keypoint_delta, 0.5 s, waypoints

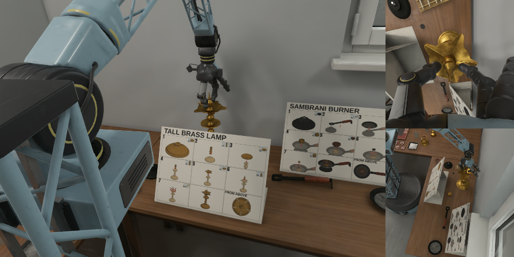R 36 522 1133, 0 100 -1, 53 1 84, 39, tips 0 -32 176, 30 124 157, 0 30 178, -30 124 157. Camera 805, -4 50 86, 100 7 0

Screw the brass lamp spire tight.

R501500500556501493440500509t500500500i500500500m500500500r500500500
